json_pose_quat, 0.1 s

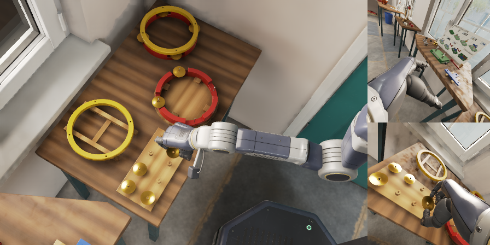R 485 -182 64, 2 1 -100, 98 -19 2, 22, tips 17 21 107, 17 72 108, 6 44 65, -10 41 59, -21 40 53. L 385 234 313, 78 -38 -50, -46 -89 -5, 96, tips 15 12 123, 21 -106 124, 4 -106 125, -13 -107 122, -28 -104 102. Base. Camera 425 204 1122, 5 -42 -91, -96 -26 7
{"right": {"position": [0.485, -0.182, 0.064], "rotation": [0.003, 0.771, 0.637, 0.008], "gripper": 0.022, "thumb": [0.017, 0.021, 0.107], "index": [0.017, 0.072, 0.108], "middle": [0.006, 0.044, 0.065], "ring": [-0.010, 0.041, 0.059], "little": [-0.021, 0.040, 0.053]}, "left": {"position": [0.385, 0.234, 0.313], "rotation": [0.098, 0.839, -0.219, 0.488], "gripper": 0.096, "thumb": [0.015, 0.012, 0.123], "index": [0.021, -0.106, 0.124], "middle": [0.004, -0.106, 0.125], "ring": [-0.013, -0.107, 0.122], "little": [-0.028, -0.104, 0.102]}, "base": [0.000, 0.000, 0.000]}

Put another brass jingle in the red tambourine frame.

{"right": {"position": [0.471, -0.235, 0.063], "rotation": [0.006, 0.821, 0.571, 0.004], "gripper": 0.007, "thumb": [0.016, 0.024, 0.105], "index": [0.017, 0.067, 0.107], "middle": [0.006, 0.045, 0.064], "ring": [-0.010, 0.041, 0.058], "little": [-0.021, 0.041, 0.052]}}
